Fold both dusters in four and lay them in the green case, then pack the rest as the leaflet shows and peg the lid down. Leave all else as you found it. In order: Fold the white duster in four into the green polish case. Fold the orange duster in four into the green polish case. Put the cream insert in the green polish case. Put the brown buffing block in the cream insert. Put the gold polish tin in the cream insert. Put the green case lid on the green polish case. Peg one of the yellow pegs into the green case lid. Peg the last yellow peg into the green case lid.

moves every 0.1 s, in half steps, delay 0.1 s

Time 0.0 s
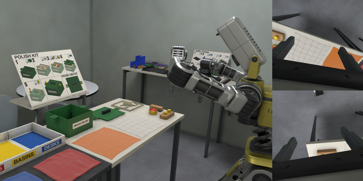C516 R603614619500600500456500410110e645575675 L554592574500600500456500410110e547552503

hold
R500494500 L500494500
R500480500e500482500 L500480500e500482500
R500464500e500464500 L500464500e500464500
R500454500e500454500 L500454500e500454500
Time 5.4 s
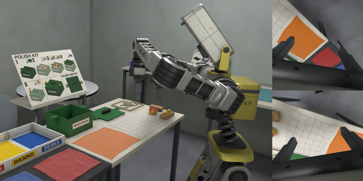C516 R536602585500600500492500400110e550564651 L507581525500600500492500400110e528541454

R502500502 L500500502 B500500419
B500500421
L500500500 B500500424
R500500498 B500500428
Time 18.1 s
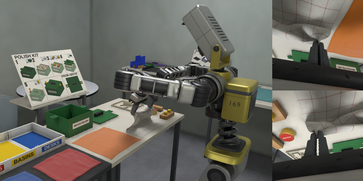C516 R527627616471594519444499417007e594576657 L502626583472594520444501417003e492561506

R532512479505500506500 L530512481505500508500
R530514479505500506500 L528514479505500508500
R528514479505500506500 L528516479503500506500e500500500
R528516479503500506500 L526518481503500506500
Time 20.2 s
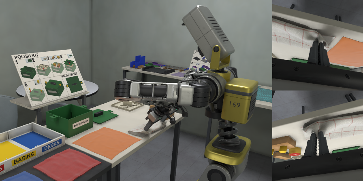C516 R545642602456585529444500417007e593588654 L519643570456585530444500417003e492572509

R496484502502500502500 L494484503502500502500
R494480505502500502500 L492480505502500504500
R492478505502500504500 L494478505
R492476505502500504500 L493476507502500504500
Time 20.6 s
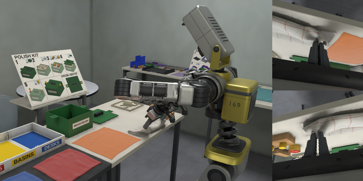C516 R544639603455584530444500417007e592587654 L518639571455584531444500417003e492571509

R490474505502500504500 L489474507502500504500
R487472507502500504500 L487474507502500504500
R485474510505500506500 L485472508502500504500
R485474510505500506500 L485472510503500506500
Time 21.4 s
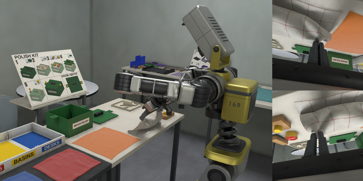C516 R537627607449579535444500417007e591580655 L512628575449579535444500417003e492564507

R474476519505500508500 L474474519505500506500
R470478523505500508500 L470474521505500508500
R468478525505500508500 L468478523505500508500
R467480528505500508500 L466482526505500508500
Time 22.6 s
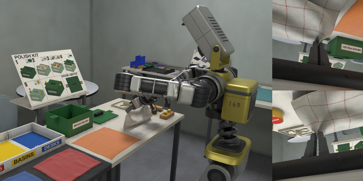C516 R519625622436563544444500417007e594579657 L493625589436563544444500417003e492565509

R528516477507498511500 L526516479507500509500
R533516472505498510500e491510493 L534516476507500509500
R533518472505500508500e468474485 L534518476505500510500
R530518475505502508500e451446477 L530518477505500508500e502514518
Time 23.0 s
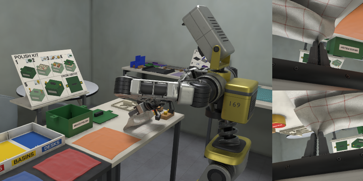C516 R524628617432557546444500417007e593581656 L499628585432557546444501417003e492569509

R526518479505500506500e446444467 L528520479505500506500e503498528
R526522481504500504500e448456465 L526520481503500506500e509476545
R526524483502500504500e452468463 L524522481503500506500e514464559
R522520484502500504500e454476460 L520518482503498506500e518464562
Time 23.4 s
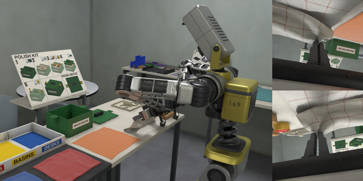C516 R530632613429552548444500417007e583571650 L504632581430552548444500417003e493569515

R521520486502500504500e458486462 L520520482502498504500e520476558
R519520486502500504500e464496463 L517520486e521486550
R517520488e469502467 L515520488500500502500e518494542
R515522490502502502500e473506471 L515522490500500502500e518504538
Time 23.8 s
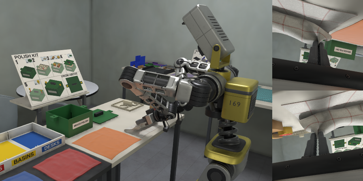C516 R534637609428549548444500417007e574567642 L508637577428549549444500417003e497563527

R513520491e477506472 L513522493502500502500e518508536
R511520493e479508476 L511520493500500502500e515508531
R509518493500500502500 L511518493500500502500e515510529
R507518493e486510479 L509518493
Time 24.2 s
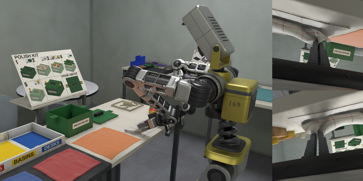C516 R537641608428548550444500417007e569569636 L511641575427548549444500417003e501564535

R508514495 L508514495e512510519
R504508498502500500500 L504508498500500502500
hold
L500502500500500500500
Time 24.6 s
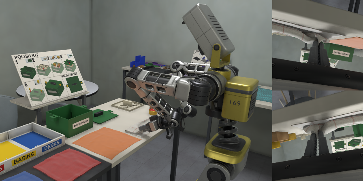C516 R538643607427547550444500417007e566571633 L512644575427547549444500417003e503566539

hold
Re495492492 L500498500e505494506
R502500500 L502498498
R506498497 L504498496
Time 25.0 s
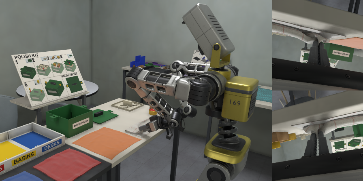C516 R538643607427547550444500417007e566570633 L512643575427547549444500417003e503566539

R510498497498498498500 L508498495500500498500
R510498495 L510496495
R510498497 L509496493500500498500
R510498497 L507496493
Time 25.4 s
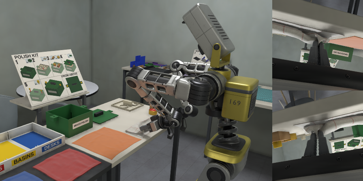C516 R540643606427548549444500417007e566570633 L514643573427548549444500417003e504565540

R508498497500500498500 L505496493
R506498497 L506498495
L504500498500500498500
R502500500
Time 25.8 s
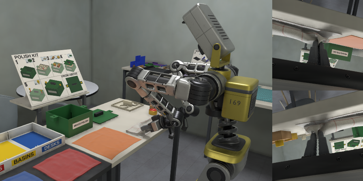C516 R541642605427549549444500417007e566570632 L515642572428548549444501417003e504565540

hold
hold
R494502503 L496502502
R490502505 L490502503
R489502507 L488504503498500502500
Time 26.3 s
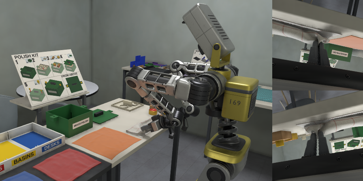C516 R541643606427549549444500417007e566570632 L515642572428549549444501417003e504565539

R492504505500500500506 L490504503498500502509
R499504506 L494502499
R505502506500500500512 L495498492500500500519
R511500505498500500500e500496500 L499498488498500498500
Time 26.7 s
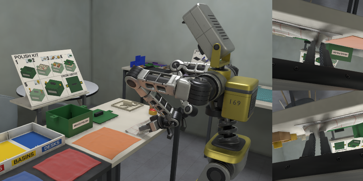C516 R540643607427549549444500417024e566569633 L513643573427548549444500417024e503564539

R515498505498500498510 L503498486498498498510
R518496502 L507498485498498496500
R518494500498500496500 L508496483498500496503e491498487
R518496496495502492500 L510496483495502492500
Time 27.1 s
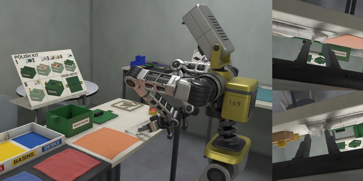C516 R542643608428550548444500417035e566568634 L513643570428550548445499417034e502564537

R515494492493502489505 L513496485493500489500
R515492492491500487500 L515492488493500487500
R514490495490498485500 L515490490493500487500
R510490497490500483500 L511492493490500485500
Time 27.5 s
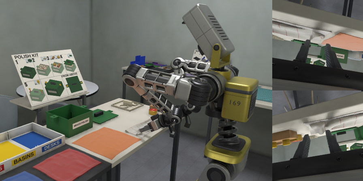C516 R546641606433558545444500417040e569564637 L516641566433558545444500417037e500560533

R506492497488500481500 L506494495486500481506
R504492498486500479500 L504492500486500479500
R502492498486500479500 L504490500488500479500
R500492498488500481500 L504490500488500479497
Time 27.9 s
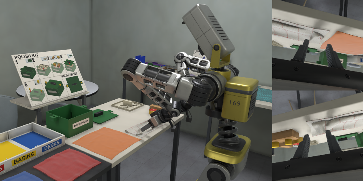C516 R548639606442571539444500417040e575555642 L518639566441571539444499417043e499551526

R500492498488500481500 L502490500488500481500e491474455
R500492498488500483500 L500492502488500483500e487490453
R498492500488500483500 L500492502488500483507
R496492500490500485500 L498492502490500485500e495488468
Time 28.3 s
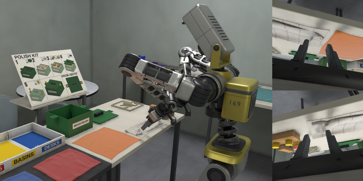C516 R548638605451580533444500417040e579551645 L518638566450580533444500417043e497548519

R496492502493500487500 L498492502493500487500e495496470
R496494500493500489500 L498494502493500489500e493502475
R496494498493500491500 L498494502493500491500
Le497504488
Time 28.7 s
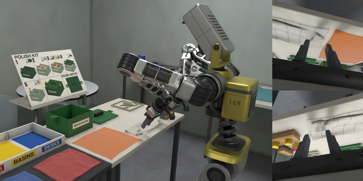C516 R547636606459587528444500417040e584546647 L518636566459587528444500417040e496546513

hold
L500500500
hold
R500500502500500500504 L500500502
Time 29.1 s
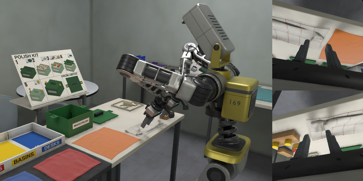C516 R546636605461588526444500417040e584545647 L518635566461588526444500417040e495547511

R494500503498500496500 L497502506498500496500
R488502505495500492500 L493502511495500492500
R484504506493500489500 L489502515493500489500
R482504506491500487500 L492502519491500487500
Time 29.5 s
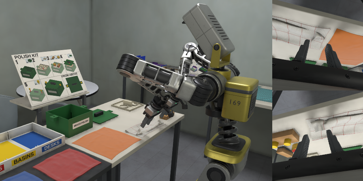C516 R545636606463590525444500417044e585544648 L517636568463590524444499417040e495546511

R479504508490500485500 L490504521490500485500
R477504510490500483505 L488506523490500483500
R477504510488500481500 L484506524490500481500
R479504508486500481500 L484506524488500479500
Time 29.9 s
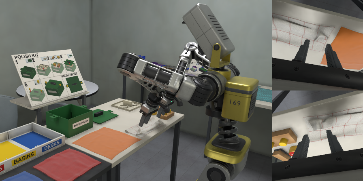C516 R540637608475595517444500417049e587544648 L515637573475595517444500417040e496546512

R479504508486500481500 L485508526488500479500
R481506508488500481500 L485510526488500481503
R481510508488500483500 L483512526488500483500
R481514510490498485500 L481514526490500485495
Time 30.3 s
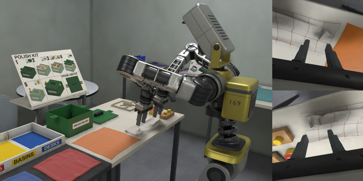C516 R537638610487599508444500417049e587546649 L512638577487599509444500417043e495549514

R481518510493498487500 L480518524493500487500
R485520508493500489500 L484522520493500489500
R490524505493500491500e487518493 L491524511493500491500
R494524503495500494500 L496522504e501516512
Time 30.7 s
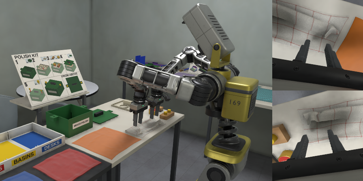C516 R532642612498600501444500417049e584552649 L508643583498600501444500417038e495556520

R496524502 L498524502500500498500
R500524500 L500524502
R500524500 L502524500
R500518500 L498518500
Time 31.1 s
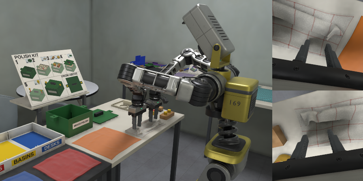C516 R532647612500600499444499417049e582554648 L508647583501600500444500417038e495558521

R500510500 L498510500
hold
hold
hold
